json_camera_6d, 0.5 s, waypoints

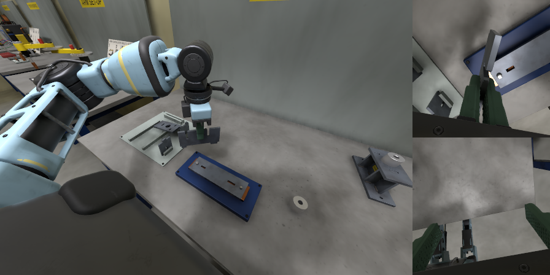R 386 124 58, 0 74 67, 83 37 -42, 110. L -20 -10 435, 0 74 67, 18 66 -73, 6. Base. Head 34 42. Camera 416, 0 -74 -67
{"right": {"position": [0.386, 0.124, 0.058], "rotation": [0.560, -0.556, 0.615, 0.829, 0.375, -0.416], "gripper": 0.110}, "left": {"position": [-0.020, -0.010, 0.435], "rotation": [0.983, -0.125, 0.132, 0.182, 0.660, -0.729], "gripper": 0.006}, "base": [0.000, 0.000, 0.000], "head": [0.594, 0.735]}

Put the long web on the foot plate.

{"right": {"position": [0.386, 0.124, 0.058], "rotation": [0.560, -0.556, 0.614, 0.828, 0.375, -0.416], "gripper": 0.110}, "left": {"position": [0.022, 0.047, 0.387], "rotation": [0.874, 0.323, -0.362, -0.485, 0.589, -0.646], "gripper": 0.000}, "base": [0.000, 0.000, 0.000], "head": [0.594, 0.735]}
